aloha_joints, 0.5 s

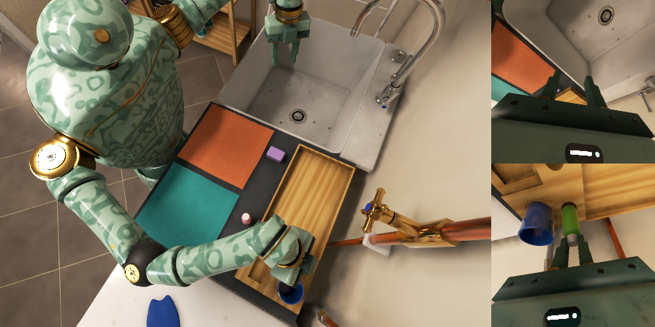R joints 96 24 -58 71 88 -111 74, 730 -194 115, 50 -2 -87, 3 100 -1, 18. L joints 124 67 -78 114 157 -129 43, 454 298 189, 10 -15 -98, 82 57 0, 45. Torso joints 202. Base. Camera 603 -226 745, -18 30 -94, 90 44 -3
[2.157, 1.169, -1.364, 1.993, 2.732, -2.246, 0.747, 0.40, 1.675, 0.412, -1.010, 1.237, 1.529, -1.938, 1.291, 0.16, 0.202, 0.000, 0.000, 0.000]

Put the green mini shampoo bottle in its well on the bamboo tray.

[2.158, 1.169, -1.364, 1.993, 2.732, -2.246, 0.747, 0.40, 1.652, 0.416, -1.015, 1.251, 1.508, -1.918, 1.291, 0.11, 0.202, 0.000, 0.000, 0.000]
